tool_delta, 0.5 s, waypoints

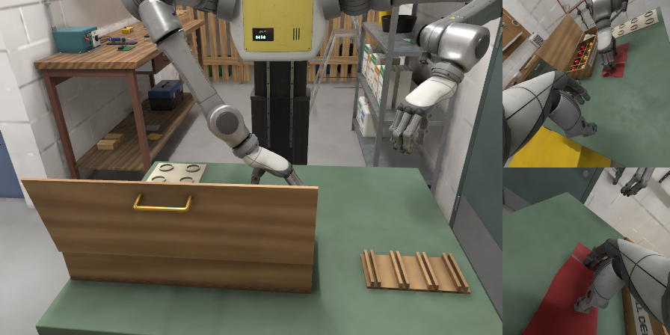R 45 523 826, 2 100 1, 98 -2 -18, 80, tips 11 1 134, 25 95 135, 7 100 135, -11 97 131. L 349 376 815, 0 100 0, 85 0 53, 50, tips 13 -18 134, 25 -84 135, 6 -84 135, -11 -84 131. Base. Camera 539, -1 47 88, 100 3 0

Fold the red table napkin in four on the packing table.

R500500502500500500473t501508501i500490500m500491500r500490500 L500500500500500500499t500500500i500499500m500500500
